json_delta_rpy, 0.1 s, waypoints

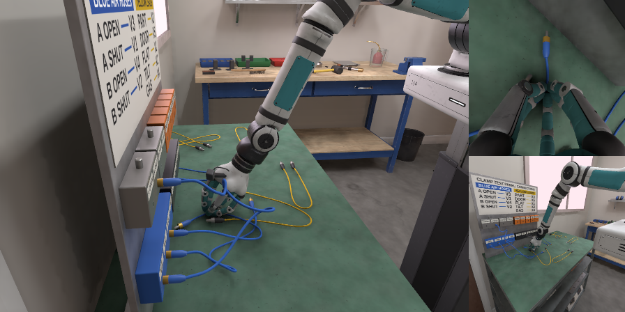R 728 115 17, 53 9 -84, -10 -98 -16, 9, tips 0 -13 147, 11 -3 148, 8 11 148, -5 9 146, -11 -5 146. Base. Camera 662 797 520, 0 -90 -45, -100 -1 1

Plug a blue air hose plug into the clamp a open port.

{"arm": {"position": {"x": 0.1, "y": -2.0, "z": -2.1}, "rotation": {"roll": 0.0, "pitch": -0.1, "yaw": -0.2}, "grip": 0.00, "thumb": {"thumb_x": 0.0, "thumb_y": 6.5, "thumb_z": -1.0}, "index": {"index_x": -8.0, "index_y": 2.0, "index_z": 0.5}, "middle": {"middle_x": -4.5, "middle_y": -5.5, "middle_z": -1.0}, "ring": {"ring_x": 1.5, "ring_y": -5.0, "ring_z": 1.0}, "little": {"little_x": 2.4, "little_y": 3.0, "little_z": 0.5}}, "base": {"forward": 0.2, "left": 0.0, "turn_left": 0.0}}
